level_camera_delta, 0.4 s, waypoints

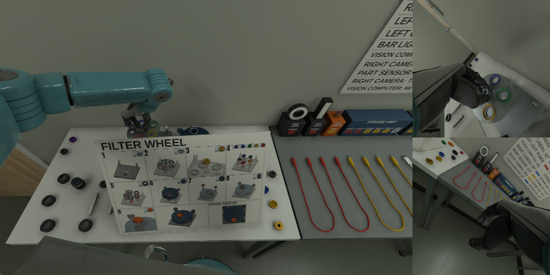R 475 530 -67, 0 100 0, 18 0 98, 44, tips 15 17 124, 24 76 126, 7 77 125. L -227 496 428, 0 100 -1, 99 -1 -13, 6, tips 14 -33 124, 26 -57 126, 6 -51 124. Base. Head 10 52. Camera 616, 0 79 61, 100 0 0

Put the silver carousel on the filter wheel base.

R500500500500500500501t500501500i500500500m500500500 L513537504501483500494t504484495i495515494m500502499 B500500500
